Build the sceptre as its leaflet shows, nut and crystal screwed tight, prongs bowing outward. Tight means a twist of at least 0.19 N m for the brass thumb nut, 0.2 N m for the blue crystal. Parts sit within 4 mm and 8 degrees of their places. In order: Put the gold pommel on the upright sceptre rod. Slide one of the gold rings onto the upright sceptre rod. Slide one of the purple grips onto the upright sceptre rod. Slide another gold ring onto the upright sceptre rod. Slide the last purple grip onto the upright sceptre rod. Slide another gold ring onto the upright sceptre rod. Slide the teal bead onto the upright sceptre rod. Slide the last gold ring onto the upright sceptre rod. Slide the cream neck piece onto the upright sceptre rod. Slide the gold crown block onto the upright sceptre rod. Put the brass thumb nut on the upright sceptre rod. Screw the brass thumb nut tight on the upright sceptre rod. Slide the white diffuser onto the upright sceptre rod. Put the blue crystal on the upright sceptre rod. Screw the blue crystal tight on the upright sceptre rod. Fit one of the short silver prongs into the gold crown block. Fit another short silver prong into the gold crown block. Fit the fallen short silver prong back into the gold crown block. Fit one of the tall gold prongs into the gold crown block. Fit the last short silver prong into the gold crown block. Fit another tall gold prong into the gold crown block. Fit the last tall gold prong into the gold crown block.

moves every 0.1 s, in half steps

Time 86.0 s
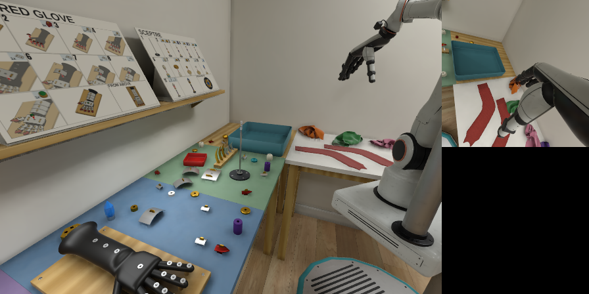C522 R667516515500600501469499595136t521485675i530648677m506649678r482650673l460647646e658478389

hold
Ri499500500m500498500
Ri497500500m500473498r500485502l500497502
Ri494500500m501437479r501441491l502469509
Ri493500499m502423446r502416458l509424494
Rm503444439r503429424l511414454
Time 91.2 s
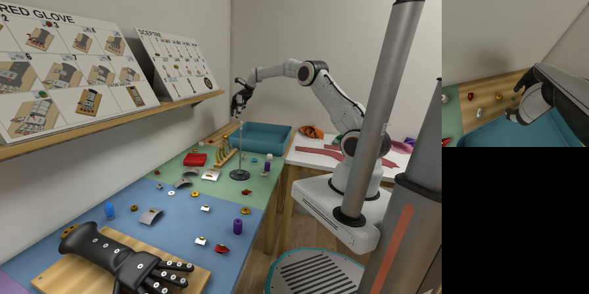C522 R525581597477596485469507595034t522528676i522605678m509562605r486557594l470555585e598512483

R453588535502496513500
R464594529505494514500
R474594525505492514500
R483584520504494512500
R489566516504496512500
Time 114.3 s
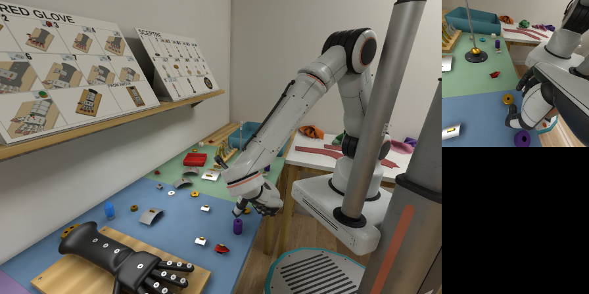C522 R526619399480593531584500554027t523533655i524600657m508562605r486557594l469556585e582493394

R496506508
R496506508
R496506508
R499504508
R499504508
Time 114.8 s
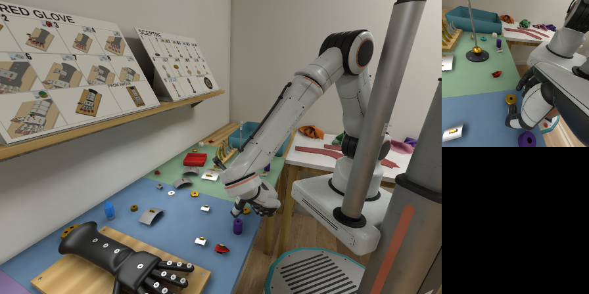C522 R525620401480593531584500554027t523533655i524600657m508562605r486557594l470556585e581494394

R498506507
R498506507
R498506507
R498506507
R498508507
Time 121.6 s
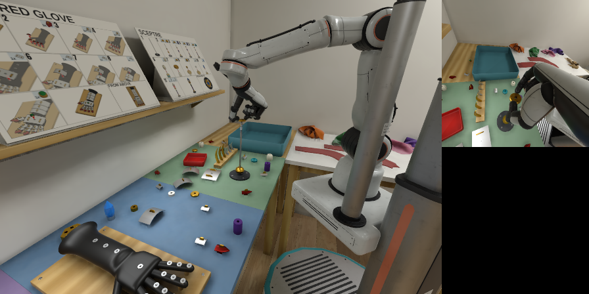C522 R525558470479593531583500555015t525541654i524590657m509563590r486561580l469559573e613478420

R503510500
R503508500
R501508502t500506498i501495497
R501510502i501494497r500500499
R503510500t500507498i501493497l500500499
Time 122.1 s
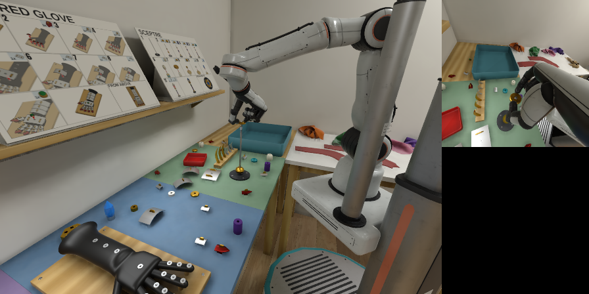C522 R524561470479593531583500555015t525541655i525590657m509563590r486561580l469559573e612478420

R503510500t500505498i501496498m500501499
R503508500
R503508500m500500501l501500500
R503510500t500505499l501500501
R501510502
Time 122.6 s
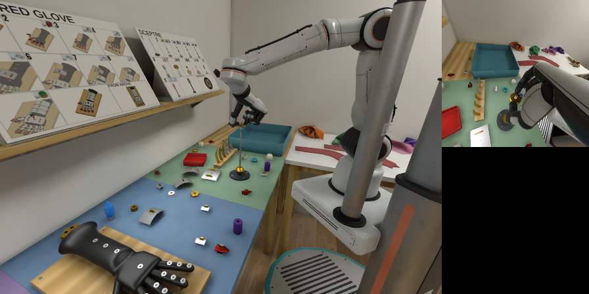C522 R525564470479593531583500555015t525541655i525590657m509564590r486561580l469559573e612478420

R501508502
R503508500
R503510500
R501510502
R501510502
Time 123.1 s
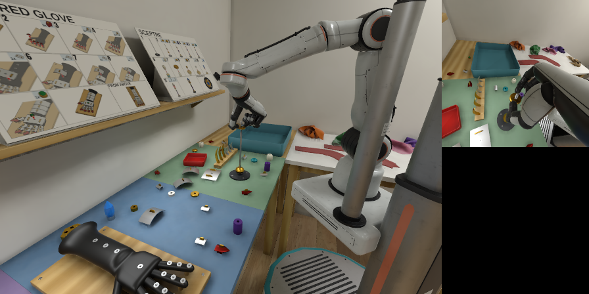C522 R524566470479593531583500555015t525541655i525590657m509564590r486561580l469559573e611478420

R503510500
R503510500
R503508500
R503508500
hold
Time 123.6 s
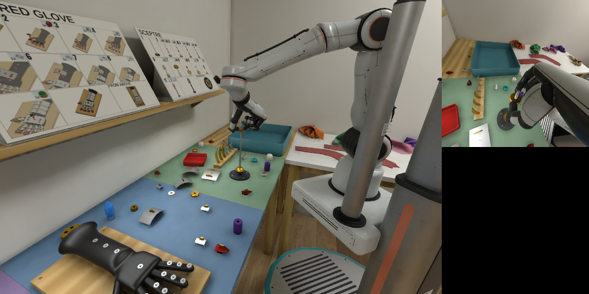C522 R525569470479593531583500555015t525540655i525590657m509564590r486561580l469559573e610478420

hold
hold
R501520502
R501544502
R501560502t500505498i500495499r499500500
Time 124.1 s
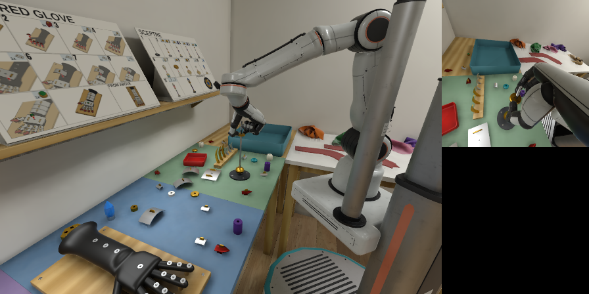C522 R524576470479593531584500555015t525540655i525590657m509564590r486561580l469559573e608479420

R503564500t500506497i500494498m500500499
R503566500t500507497i501493498l501500500
R503568500t500508497i501493497r500500499
R503568500t501509497i502492497
R503568500t501510497i502491496l500500499
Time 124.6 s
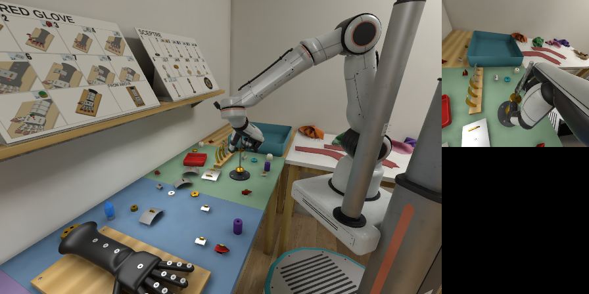C522 R524595470479593532584500555015t525541655i525590657m509564590r486561580l469559573e600481421

R503568500
R503564500t501510496
R503558500
R503552500
R501538502
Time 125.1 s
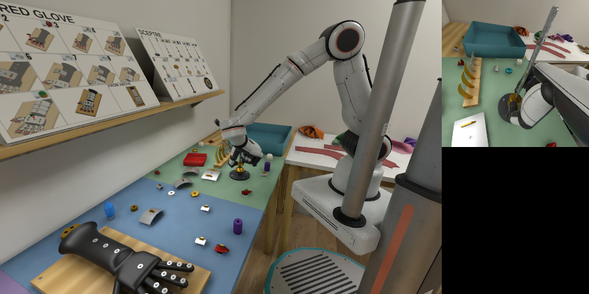C522 R524611470479593532584500555015t525541655i525590657m509564590r486561579l468559572e590485421

R502526503
hold
R501502502
hold
hold
Rt500509498i500494500
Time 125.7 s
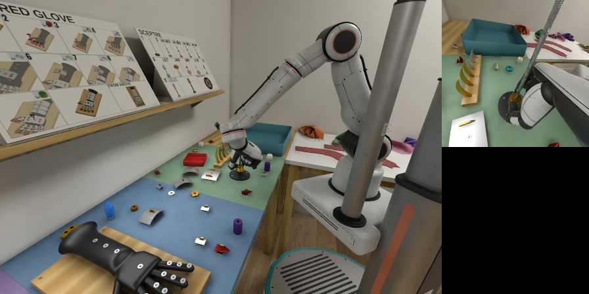C522 R524613470479593531584500555015t525540655i525590657m509564590r486561579l468559572e588486421

Rt501500509i497507513m500500502r500500501
Rt497478521i496532522m500499507r500499502l501499502
Rt497456521i494552518m500501510r500498505l501498505
Rt497451511i500546506m500500509r500498507l501497509
Ri501523499m500500508r500498506l501498509
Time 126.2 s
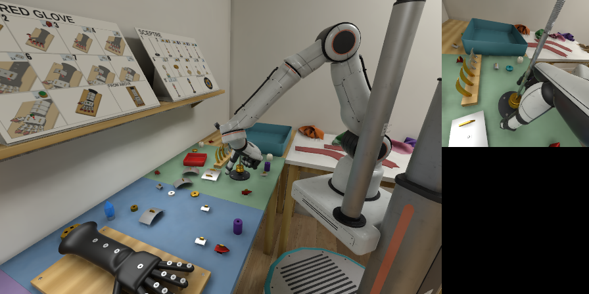C522 R524614470479593531584500555079t522500678i519639678m509564599r486559584l469557577e588486422

Rt500486498i502507499m500498506
Rt499494498i500503499r500500503l501499503
Ri500503499r500500503l501500502
R503498500r500500503l501500502
Rr500500503
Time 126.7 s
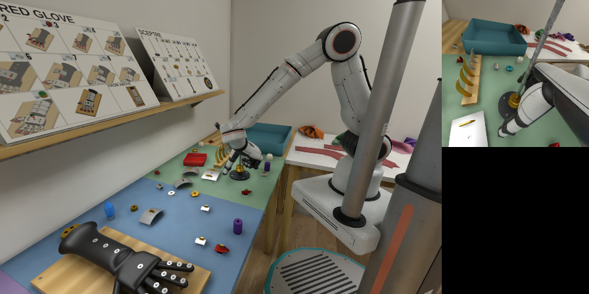C522 R524614470479593531584500555099t521485675i521648676m509562605r486558591l470556584e588486422

Rr500500503
hold
Rr500499502
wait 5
Rt500511502i500495502
Rt500517502i500489502
Rt500516501i500489501
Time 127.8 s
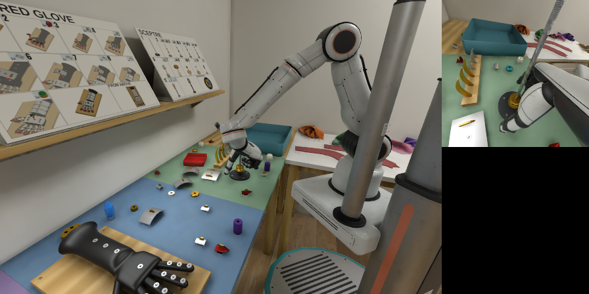C522 R524614470479593531584500555081t521498677i521639678m509562605r486557594l470556585e588486422

Rt500511500i500489500
Rt500510500i500489500
Rt500513500i500488500
Rt500513500i500488500
Rt500510500i500489500
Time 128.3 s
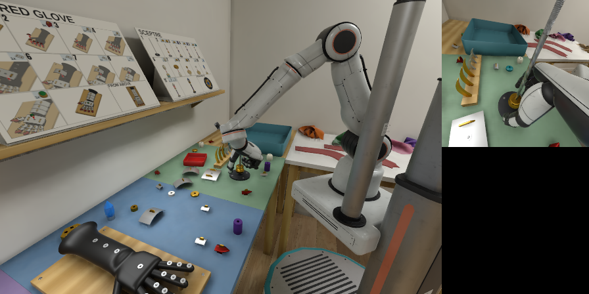C522 R524614470479593531584500555054t521516677i521621678m509562605r486557594l470556585e588486422

Rt500509500i500488500
Rt500509500i500488500
Rt500509500i500488500
Rt500509500i500488500
Rt500508500i500495500
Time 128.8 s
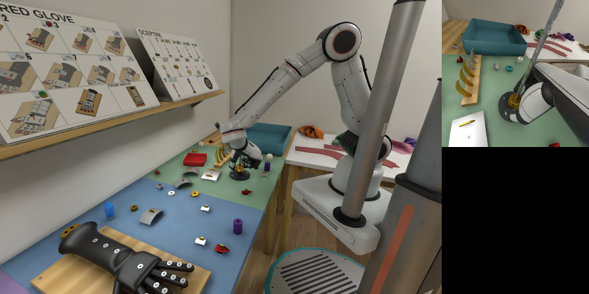C522 R524614470479593531584500555031t521529677i521603678m509562605r486557594l470556585e588486422

Rt500503500i500495500
Rt500499500i500499500
Rt500504499i500493499m500500499r500501498l500500499
Rt500502500i500498500m500500501r500501500l501500500
Rt500505499i500495499m500501500r500500499l500500499
Rt500500501i500501500m500500501r500500501l500500501
Rt500499500
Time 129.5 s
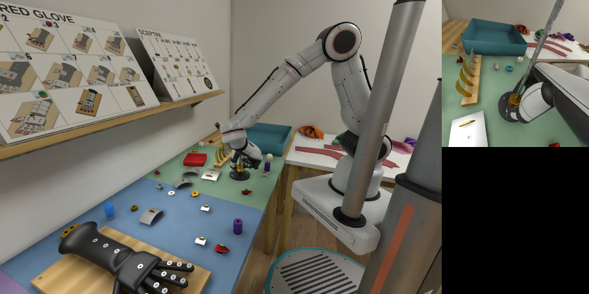C522 R524614470479593531584500555023t521535676i522597678m509562605r486557593l470556584e588486422

R510496487t500499500
R525490464l501500500
R539470449500504500500
R546446448502508499500
R547428463500516497500
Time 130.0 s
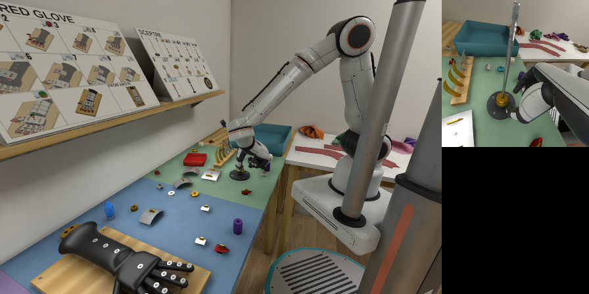C522 R532607461480592533585500553025t521534676i522599678m509561605r486557594l470556585e597482418

R548418484499526498500
R546422501500530500500
R539436506500528500500
R526460505499520498500
R511482504
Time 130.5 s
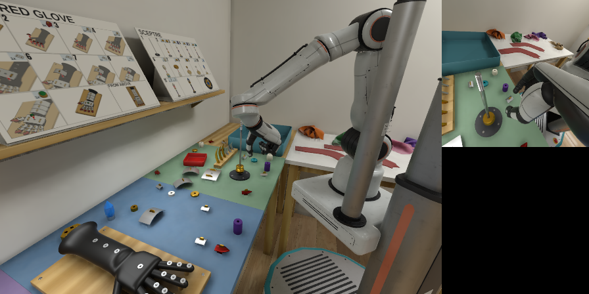C522 R543589459487593535594501533025t521534676i522599678m509562605r486557594l470556585e610479419

R502496503502504499500
hold
hold
B500501503
B499505512
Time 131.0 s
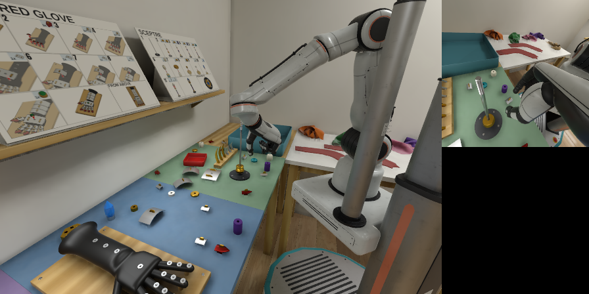C522 R543589459488593536595500532025t521534676i522599678m509562605r486557594l470556585e609479419

B497510525
B496516538
B495521550
B494524560
B492527567
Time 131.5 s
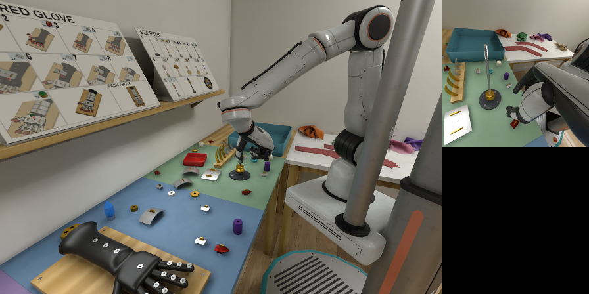C522 R527589439482593533589500546025t521534676i522599678m509562605r486557594l470556585e599479410

B492529571
B491530575
B491529575
B492528572
B493527566
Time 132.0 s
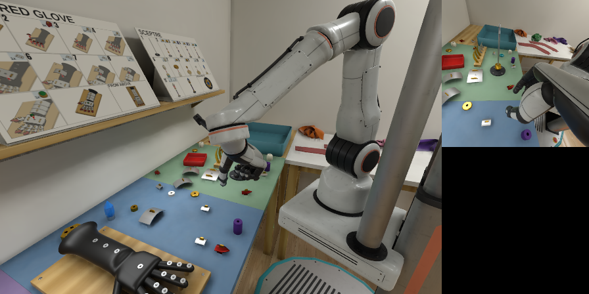C522 R509589399474592528573500569025t521534676i522599678m509562605r486557594l470556585e586479390

B494524559
B495520550
B496514537
B497510525
B499505512
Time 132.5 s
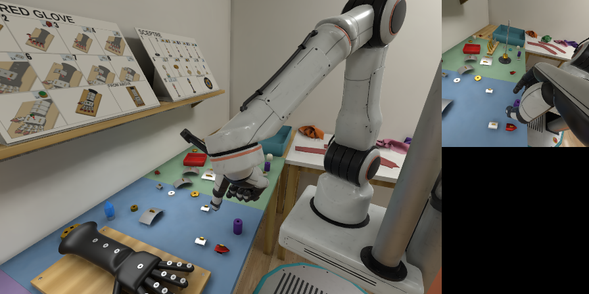C522 R503589373470592523560500580025t521534676i522599678m509562605r486557594l470556585e581479377

hold
hold
hold
hold
R514514502500506500500
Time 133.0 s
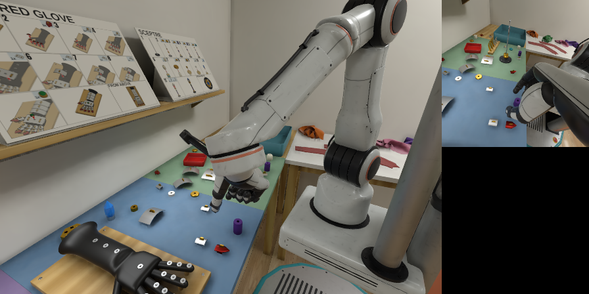C522 R503589372470592523560500580025t521534676i522599678m509562605r486557594l470556585e580479376

R529532506500514500500
R540548507500520500500
R548556507499524498500
R545552507499522498500
R539546506497518500500
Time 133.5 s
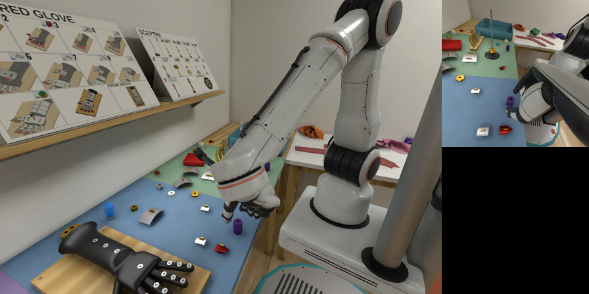C522 R512600373474592528572500569025t521534676i522599678m509562605r486557594l470556585e576480373

R529534506497514500500
R521524504497510500500
R512512503
R504502502499502498500
hold
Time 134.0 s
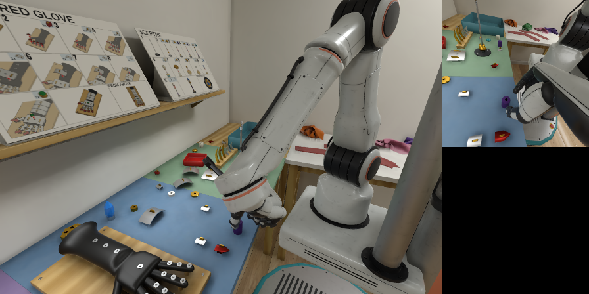C522 R518608374476593530579500562025t521534676i522599678m509562605r486557594l470556585e574481372

hold
R494506512
R486516521
R486526521
R491530514
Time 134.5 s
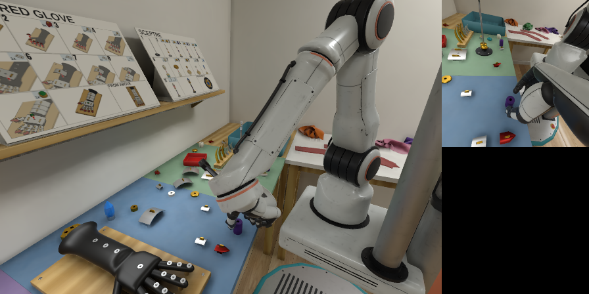C522 R516611377477593530579500561025t521534676i522599678m509562605r486557594l470556585e571482372

R496530508500498500500
R499526506
R501514504
R501504502
R502498499497500500500
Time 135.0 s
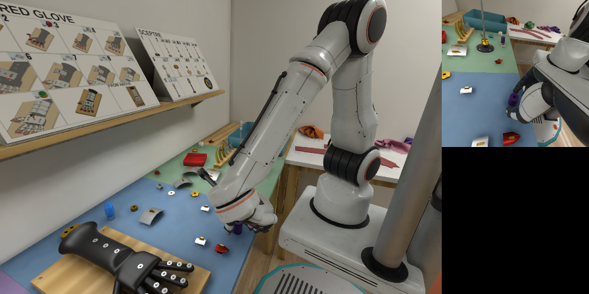C522 R515617378477593530578500562025t521534676i522599678m509562605r486557594l470556585e567483370

hold
hold
Rt500502500i499499500
Rt500505500i499497500
hold
Rt500504500i500496500
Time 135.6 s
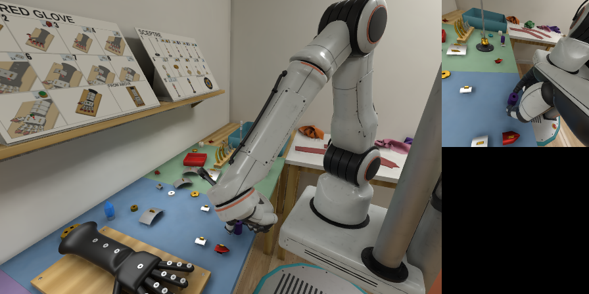C522 R515616378477593529578500562020t521538676i521597678m509561605r486557594l470556585e567483370

Rt500503500i500496500
Rt500503500i500496500
Rt500503500i500496500
Rt500504500i500495500
Ri500495500
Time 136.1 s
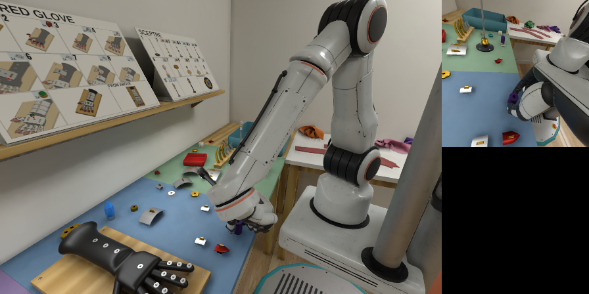C522 R515616378477593529578500562013t522542676i522592678m509561605r486557594l470556585e567483370

Rt500503500i500495500
Ri500497499
Rt500508497i501491497m500500497r500500497l500500497
Rt501515495i502486495m500499495r500500496l500500496
Rt501517495i502484495r500500496l501500496
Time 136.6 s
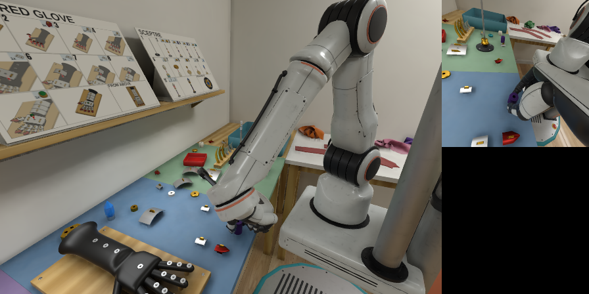C522 R515616378477593529578500562009t522544676i522588677m509561603r486557591l470556583e567483370

Rm500500495r500500496l501501496
R501494504500498500500m500500495r500500496l501501496
R499474518498492501500r500500496
R498452534497484500500m500500496r500501496l500501497
R496438558493472498500m500500496r499501496l500501497
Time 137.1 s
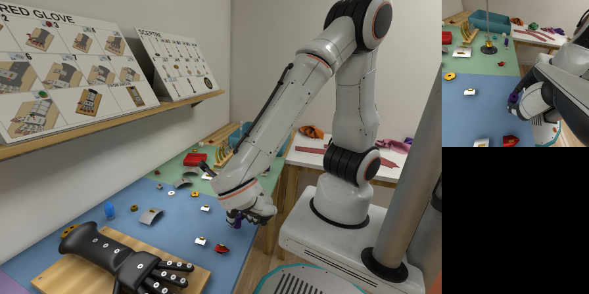C522 R514611382476593526574501567009t522544676i522588677m509561596r486557585l470557577e573481374

R493434578492462496500
R494430589492458496500m500501496r499501496l500501497
R491430589494456495500
R491432589496454495500
R491434589496456495500m500502498r500502499l500501499
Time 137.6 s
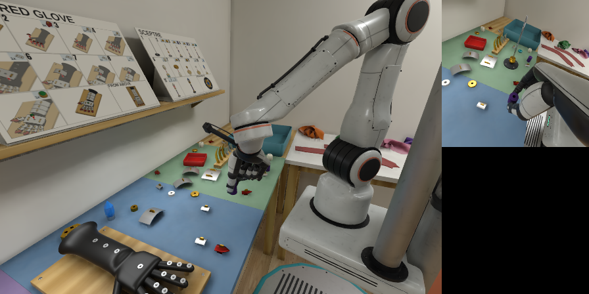C522 R512593403473596505541506591009t522544676i522588677m510562591r486558581l469559573e605477389

R491434589496454495500
R491434589496452495500
R495438584499454496500r500502499
R495438581499456496500
R496442575500458497500
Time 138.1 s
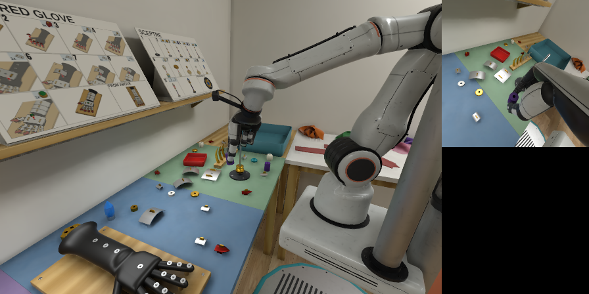C522 R510576425480597488498512599010t522544676i522588677m510564589r486561579l469560572e625482381

R497446570502458499500
R501452564500460500500
R504456559500464503500
R506458555500464503500
R509460553501466504500
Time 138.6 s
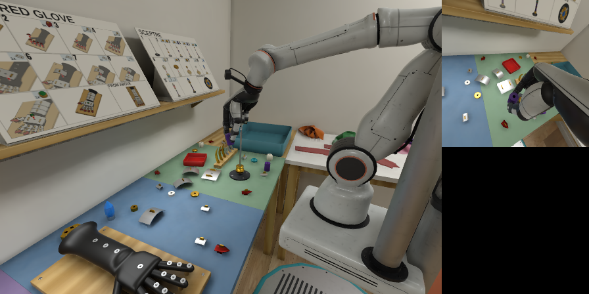C522 R511565440486597481465513593010t522544676i522588677m510564589r486561579l469560572e622482370

R509462553499468506500
R513466550498470507500
R515466551498468507500
R519464553497468510500
R525462556497466512500
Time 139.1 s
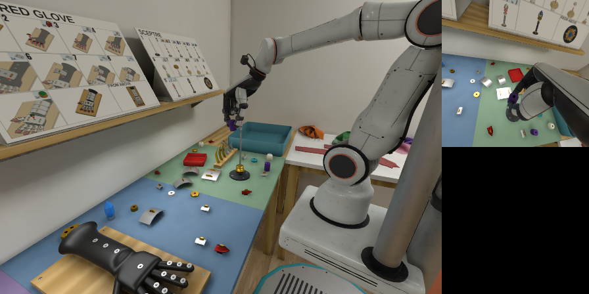C522 R514554455488596474435512575010t522544676i522588677m510564589r486561579l469560572e610480369

R529464559495466514500
R535466557498470517500
R541470555499472518500
R535488541499480516500
R522512526498488511500
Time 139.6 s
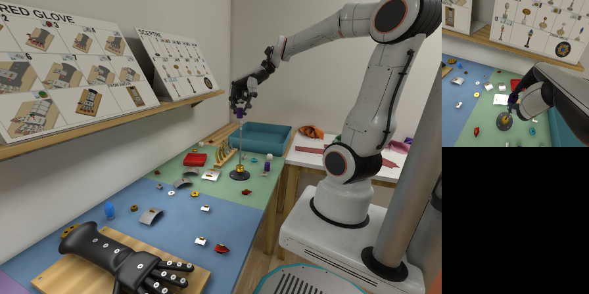C522 R523545469482593469416501554010t521544676i522588677m510564589r486561579l469560572e599477378

R510516510
R504508502
hold
hold
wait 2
R500500497
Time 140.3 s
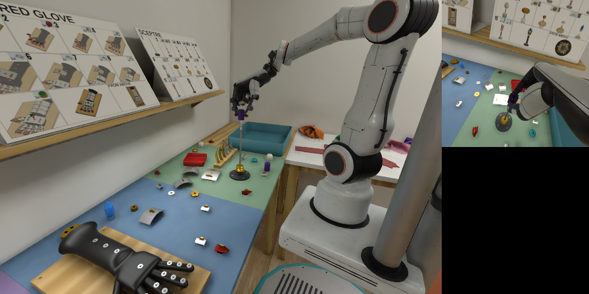C522 R524548470481593468415500552010t521544676i522588677m510564589r486561579l469560572e598477380

hold
R500500497
hold
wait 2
R502500499
R504502499
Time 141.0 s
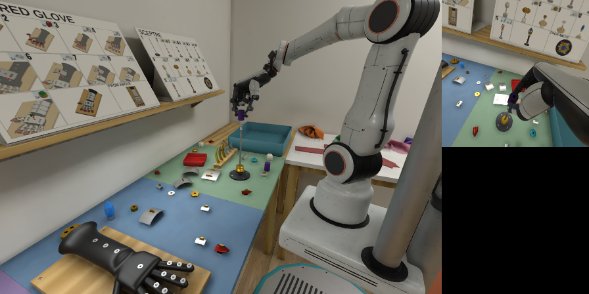C522 R524548470481593468415500552010t521544676i522588677m510564589r486561579l469560572e598477380

R504506499
R503508500
R500508500
R500508500
R502510499
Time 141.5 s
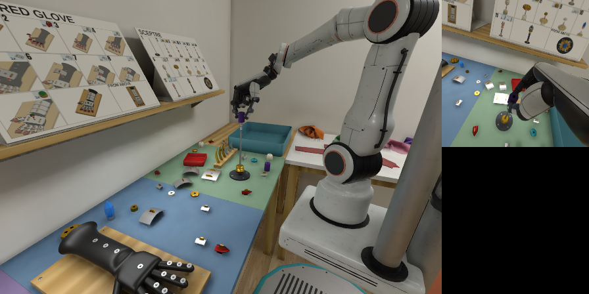C522 R525550470481593468415500552010t521544676i522588677m510564589r486561579l469560572e598477380

R502510499
R500508500
R500510500
R502510499
R502510499
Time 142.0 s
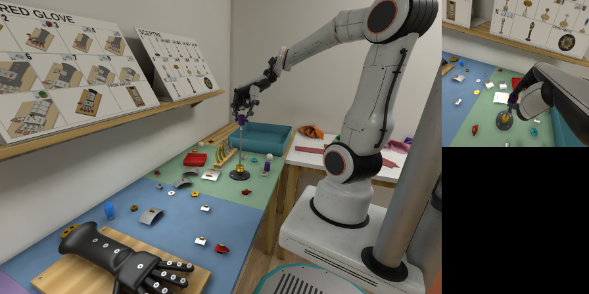C522 R525553470481593468415500552010t521544676i522588677m510564589r486561579l469560572e598477381

R500508500
R500508500
R500510500
R500510500
R502510499
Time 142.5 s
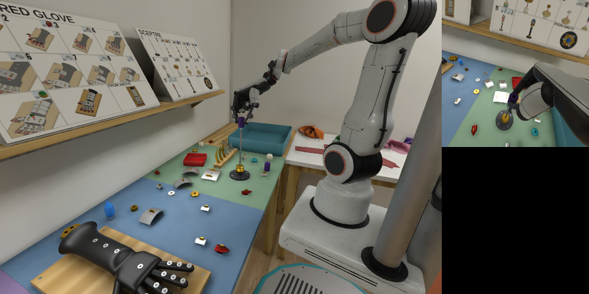C522 R525556470481593468415500552010t521544676i522588677m510564589r486561579l469560572e598477381

R502510499t502516495i502486496
R500510500
R500508500
R500508500
R500510500
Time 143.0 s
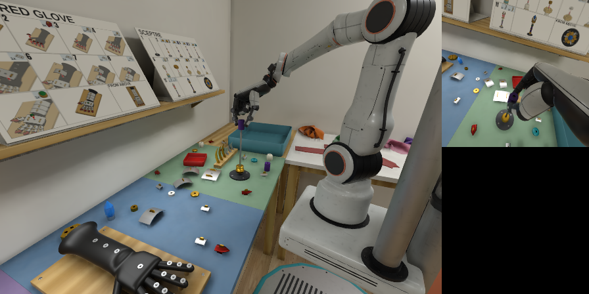C522 R525559470481593468415500552010t522545676i522588677m510564589r486561579l469560572e598477382

R500510500
R500510500
hold
hold
hold
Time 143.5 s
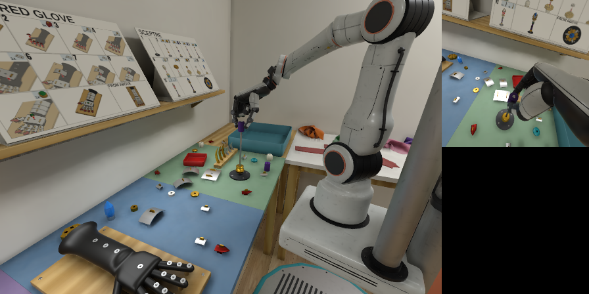C522 R525561470481593468415500552010t522544676i522588677m510564589r486561579l469560572e597477382

R500520500
R500542500
R500560500
R500564500
R500568500
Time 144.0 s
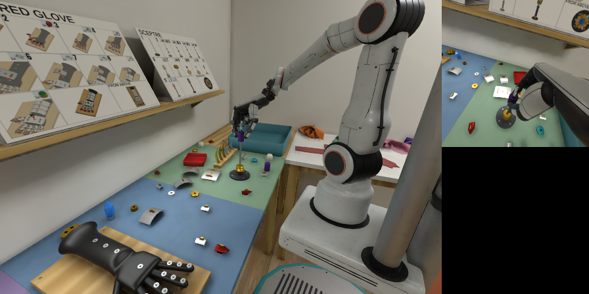C522 R525572470481593468415500552010t522544676i522588677m510564589r486561579l469560572e596477386

R500566500
R500566497
R500566497
R500566500
R500564500
